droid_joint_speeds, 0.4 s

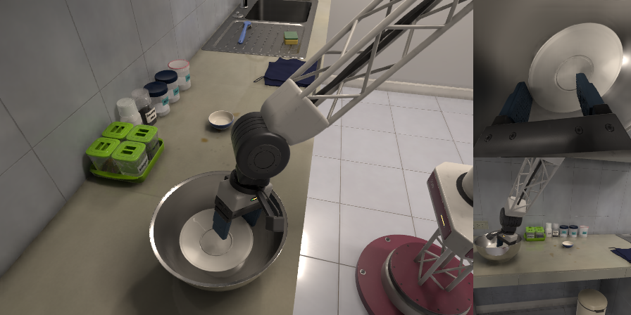R joints -31 6 37 88 13 34 58, 745 458 79, 18 25 -95, 57 76 31, 68. Camera 638 800 592, 21 -71 -68, -97 -26 -2

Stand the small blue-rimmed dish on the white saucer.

[0.00, -0.04, -0.04, 0.01, -0.07, 0.10, 0.06, 0.19]
